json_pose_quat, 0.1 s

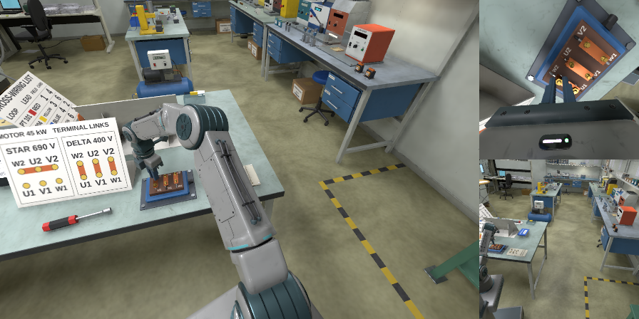R 691 95 72, 1 0 -100, -91 -41 -1, 12. Base. Camera -5 108 722, 63 -38 -68, -51 -86 0
{"arm": {"position": [0.691, 0.095, 0.072], "rotation": [0.003, -0.839, 0.544, -0.001], "gripper": 0.012}, "base": [0.000, 0.000, 0.000]}

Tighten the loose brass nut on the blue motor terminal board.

{"arm": {"position": [0.690, 0.094, 0.072], "rotation": [0.002, -0.666, 0.746, -0.002], "gripper": 0.007}}
